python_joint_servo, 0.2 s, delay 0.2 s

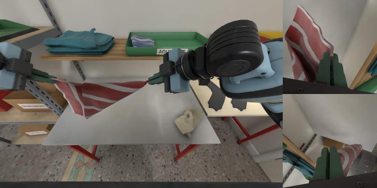R joints 105 36 -54 128 70 -80 -16, 468 -39 1092, 47 57 -68, -82 -1 -58, 3. L joints 96 72 -37 128 84 -90 -42, 469 322 1096, 56 -17 -81, 82 1 57, 3. Torso joints 395. Base. Head 0 46. Camera 199 0 1300, 70 0 -72, 0 -100 0
right.servo_j([1.837, 0.623, -0.951, 2.230, 1.228, -1.399, -0.272])
right.gripper.move(0.003)
left.servo_j([1.681, 1.264, -0.643, 2.236, 1.466, -1.573, -0.728])
left.gripper.move(0.003)
torso.move(0.395)
base.move(0.000, 0.000, 0.000)
head.move(0.002, 0.799)

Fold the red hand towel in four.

right.gripper.move(0.006)
left.servo_j([1.681, 1.265, -0.642, 2.237, 1.466, -1.571, -0.729])
left.gripper.move(0.002)
head.move(0.002, 0.800)
